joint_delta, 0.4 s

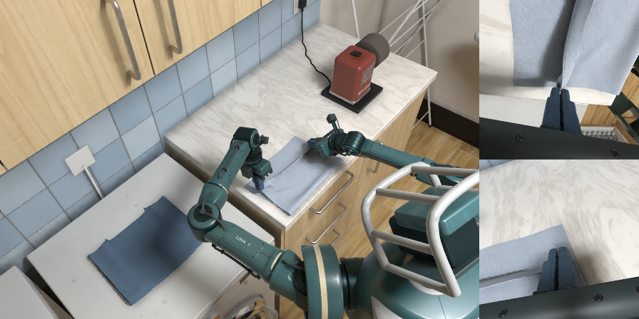R joints 77 0 -83 56 -125 39 26, 666 132 947, 61 50 -61, 64 -77 0, 2. L joints 86 56 -84 82 99 -96 -17, 484 329 949, -16 -15 -98, -68 -70 22, 1. Torso joints 380. Camera -328 339 2069, 64 4 -77, -2 -100 -7

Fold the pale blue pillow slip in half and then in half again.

R483425501372462427510501 L488485498442491508467501
